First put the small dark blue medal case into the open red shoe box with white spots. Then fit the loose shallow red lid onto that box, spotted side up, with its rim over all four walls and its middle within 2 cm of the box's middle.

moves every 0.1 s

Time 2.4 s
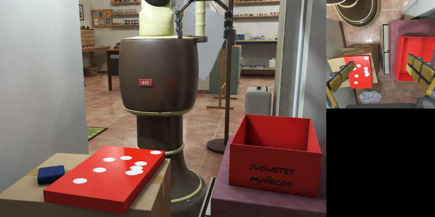C512 R532500505500600500596500472132e508357576

R499498501
R497499501500499500500
R494501499500497500500
R490504498500495500500
R487506496500493500497
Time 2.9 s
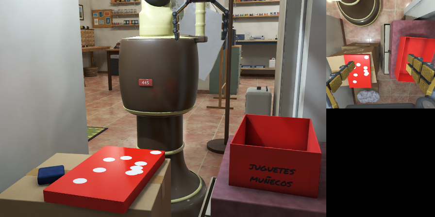C512 R529502504500600500597500477131e507357575

R483509494500491500507
R480511492499489500500
R476513490499486500500
R472516489500484500496
R469519489500484500500
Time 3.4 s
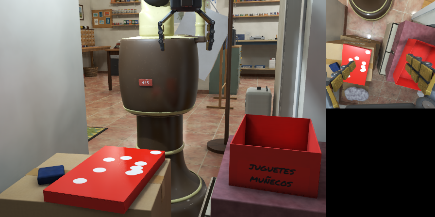C512 R516510499501600501600499502129e503361568

R469520489499484500494
R469518488499483501504
R469517488499483501490
R469516488499483501493
R469516488499483501500
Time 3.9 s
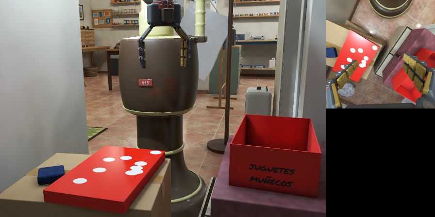C512 R500520492500600501594499534119e496368558

R469517488499483500500
R469517488499484500500
R469518489499484501496
R470518489499483501494
R470518489499483501500
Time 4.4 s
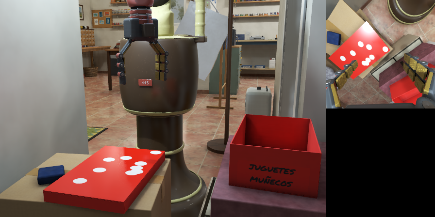C512 R483531485501600501579499562120e488376549

R469518490500483500500
R469518490500483500494
R469518488499484501497
R469518488499484501500
R469518489499483501500
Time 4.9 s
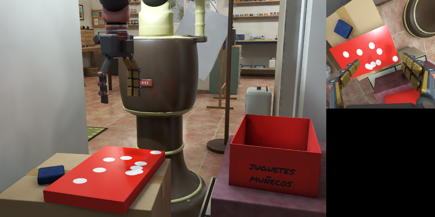C512 R466542478500600501555499583111e478387541

R469517488499483500500
R469516486499483500496
R469516485499484501500
R470518486499484501500
R470518487499483500500
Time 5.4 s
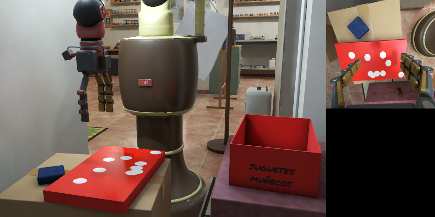C512 R449552471500600501526499597107e468399534

R469517487499483500496
R469516488499483501500
R470516490499483501500
R471517489499484500500
R470517488499484500496
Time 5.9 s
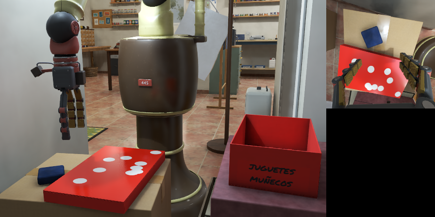C512 R433562464501600501494499600102e458412529

R472517489499484501500
R475513490499486501500
R479510492499489501500
R483508493499491500500
R487506495499492500500
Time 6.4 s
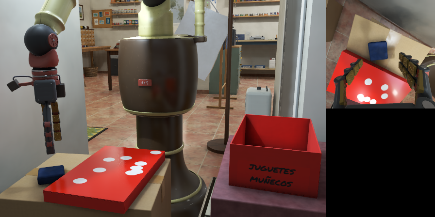C512 R421569458501600501472500596099e451424527

R491505497500494501500
R495502499500497501500
R498500500
hold
hold
hold
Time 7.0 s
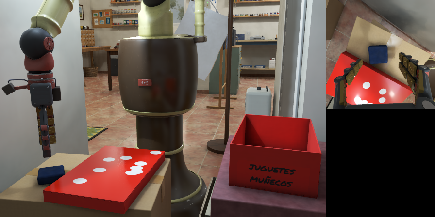C512 R419571458500600501468499595099e450427527

hold
R501497501
R501496501
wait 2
R500499501500500500503
R501503500
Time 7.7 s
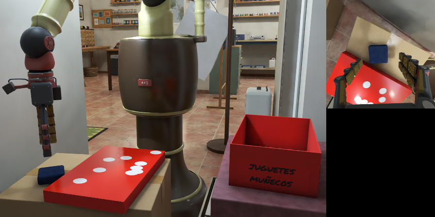C512 R419571458500600501468499595099e450427527

R502507499500500500497
R503514498
R504518497499500500496
R503520498
R502519499
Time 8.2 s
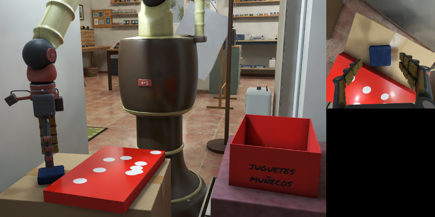C512 R420579456500600500468500595098e450434525

R501519500
R501519501
R500516501
R500511501
R500504500
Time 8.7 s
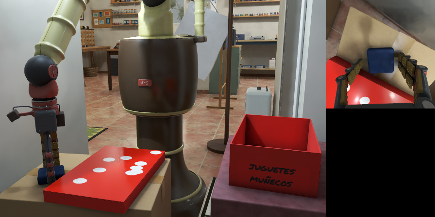C512 R420589456500600500468500595095e450443524

R500500501
hold
R500498502500500500460
R500498501
hold
hold
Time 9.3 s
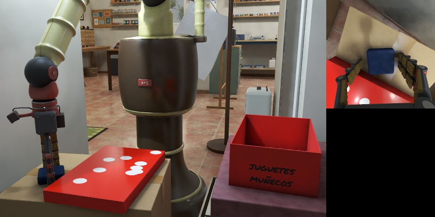C512 R420589456500600500468500595095e450443524

hold
hold
hold
hold
hold
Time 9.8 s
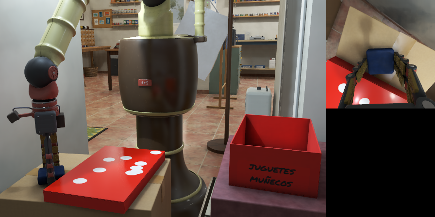C512 R420589456500600500468500595069e450443524

hold
hold
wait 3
R500493501
R501487501
R501480501
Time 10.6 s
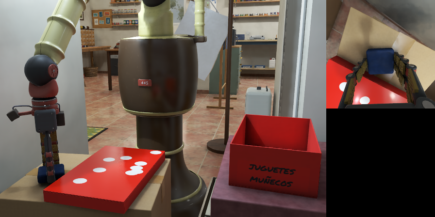C512 R420587456500600500468500595069e450441524

R503474501
R505468502
R508464502
R514461502501503500500
R521460503501506500500
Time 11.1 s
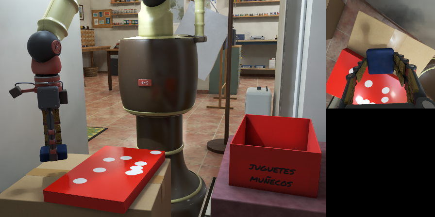C512 R424571456499600500469500595069e453426526

R530463502501506500500
R537468502501505499500
R542472501500505499500
R544474502500505499500
R546476502501505500500
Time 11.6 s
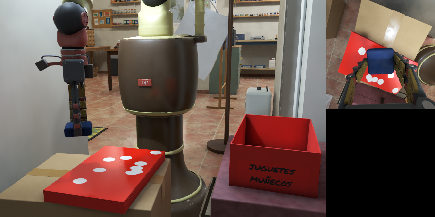C512 R444555457499600500480500598069e465409528

R546478502501505500500
R546481502500505499500
R547484502500505499500
R548488502501505499500
R550491502501506499500
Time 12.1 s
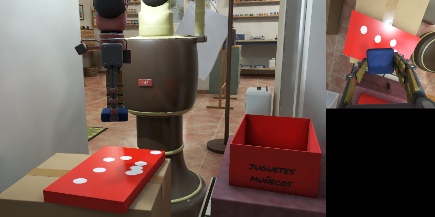C512 R469546457499600500489500599069e480400530

R550493503500506499500
R549493502499506500500
R548492502500506499500
R548492502500506499500
R548492502500506499500
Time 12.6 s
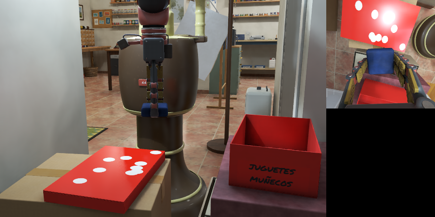C512 R496543458499600500501500600069e495397531

R549493504500506499500
R549494504500506499500
R549494504500506500500
R549495503500506500500
R548496503500506499500
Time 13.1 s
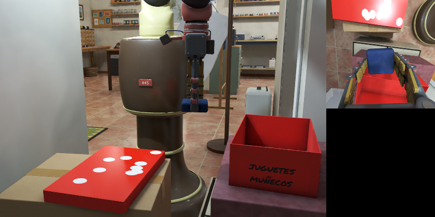C512 R523541459499600500513500599069e510397532

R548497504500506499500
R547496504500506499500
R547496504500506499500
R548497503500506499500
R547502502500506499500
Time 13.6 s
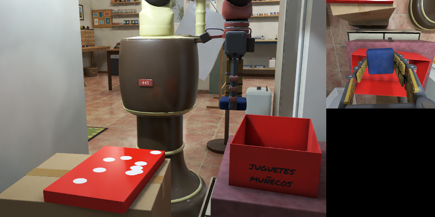C512 R549540460500600501524499597069e524400534

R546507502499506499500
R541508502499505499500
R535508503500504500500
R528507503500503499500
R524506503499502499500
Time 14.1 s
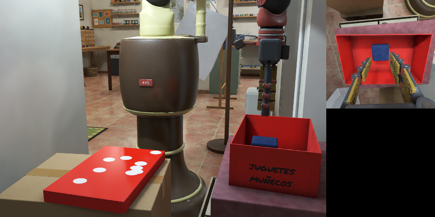C512 R571546461499600501533499595056e536408533

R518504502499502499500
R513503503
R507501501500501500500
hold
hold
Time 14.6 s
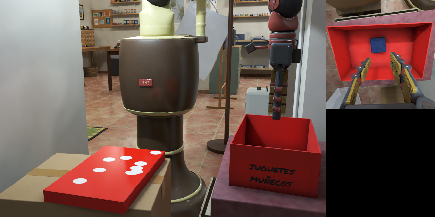C512 R577548461499600501535500594055e539411533

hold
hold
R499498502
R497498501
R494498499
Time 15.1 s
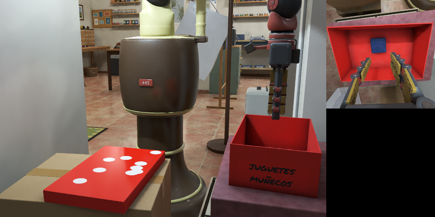C512 R576548461500600501535500594055e539411533

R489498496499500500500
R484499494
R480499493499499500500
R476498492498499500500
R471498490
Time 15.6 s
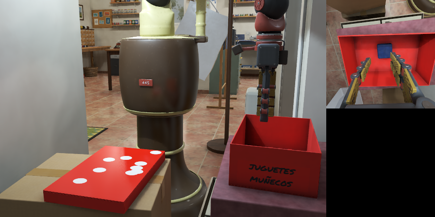C512 R566548457500600498534502594055e534410532

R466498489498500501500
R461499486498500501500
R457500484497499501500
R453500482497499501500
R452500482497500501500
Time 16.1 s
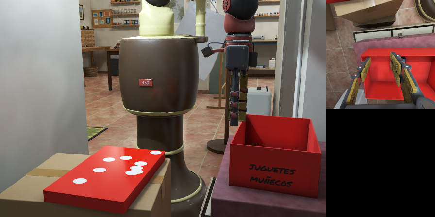C512 R544549448498600494533506594055e523409528

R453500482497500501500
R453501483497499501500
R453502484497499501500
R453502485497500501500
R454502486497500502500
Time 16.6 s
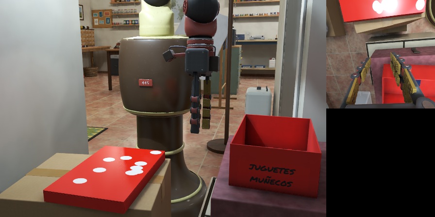C512 R518551439497599490532510594055e509411524

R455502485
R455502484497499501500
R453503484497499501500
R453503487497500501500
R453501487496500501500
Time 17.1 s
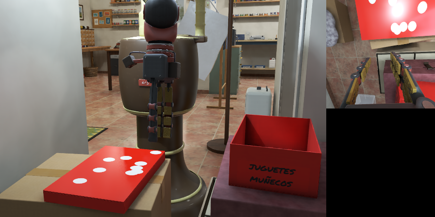C512 R494553430496599486531515594055e496415521

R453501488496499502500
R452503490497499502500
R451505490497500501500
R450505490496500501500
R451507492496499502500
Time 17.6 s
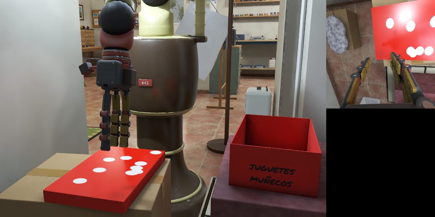C512 R467557424494598480530521593055e482420519

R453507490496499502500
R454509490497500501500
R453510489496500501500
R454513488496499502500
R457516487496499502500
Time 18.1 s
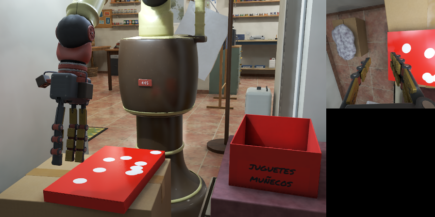C512 R442564418492596474528527592055e469431518

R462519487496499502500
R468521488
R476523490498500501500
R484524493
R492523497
